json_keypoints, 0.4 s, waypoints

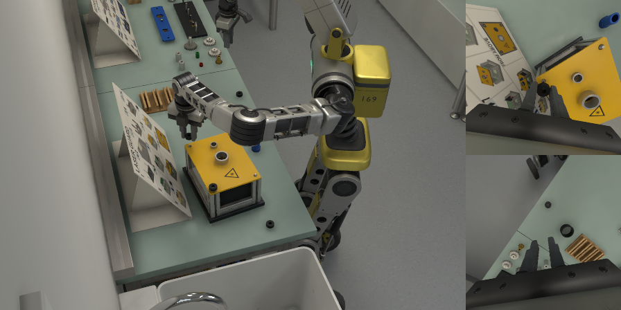R 399 -300 212, 0 0 -100, 30 95 0, 20. L 487 167 180, 0 -1 -100, -95 31 0, 24. Base. Camera 239 1504 1475, 6 -70 -72, -100 -8 0
{"right": {"points": [399.0, -300.0, 332.5, 393.3, -318.9, 212.4, 405.5, -280.7, 212.5]}, "left": {"points": [486.9, 168.0, 299.7, 465.6, 173.9, 179.6, 507.7, 160.1, 179.7]}, "base": [0.0, 0.0, 0.000]}

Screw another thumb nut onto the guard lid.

{"right": {"points": [398.5, -300.5, 332.6, 392.9, -319.6, 212.5, 405.2, -281.3, 212.6]}, "left": {"points": [486.9, 168.8, 284.7, 477.1, 170.9, 164.7, 496.1, 164.7, 164.7]}}
